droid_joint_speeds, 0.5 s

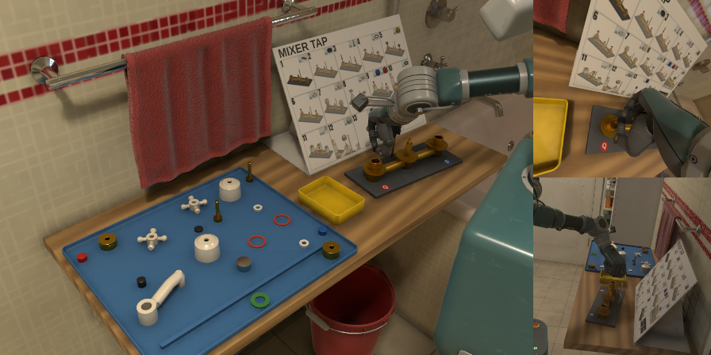R joints 63 96 -77 121 -132 68 -98, 421 -455 85, 0 0 -100, 71 -71 0, 5, tips 17 33 106, 18 60 109, 6 45 64, -10 42 57, -22 41 52. Torso joints 631. Base. Camera 49 486 698, 48 -67 -57, -81 -58 1

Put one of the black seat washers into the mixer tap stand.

[-0.07, -0.03, -0.06, -0.03, -0.10, -0.08, 0.08, 1.00, 0.000, 0.000, 0.000, 0.000, 0.000, 0.000, 0.000, 0.000, 0.000, 0.000, 0.000, 0.000, 0.000, 0.000, 0.000, 0.000, 0.000, 0.000, 0.000]
